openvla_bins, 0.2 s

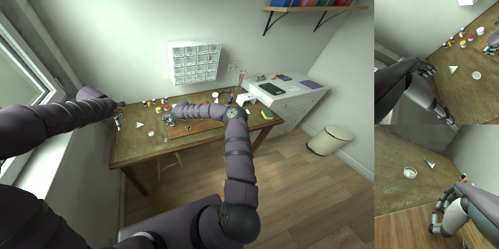R -139 11 988, -3 69 72, -88 -36 31, 3, tips 16 27 122, 16 57 123, 6 35 80, -9 32 70, -23 32 63. L -380 -18 710, 0 70 71, 31 68 -67, 114, tips 15 24 137, 21 -109 141, 4 -109 141, -13 -110 136, -28 -111 118. Camera 726, 0 -70 -71

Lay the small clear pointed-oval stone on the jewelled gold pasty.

128 128 128 128 128 128 8 128 128 128 128 128 128 128 128 128 128 128 128 128 128 128 128 128 128 128 128 128 255 128 128 128 128 128 128 128 128 128 128 128 128 128 128 128
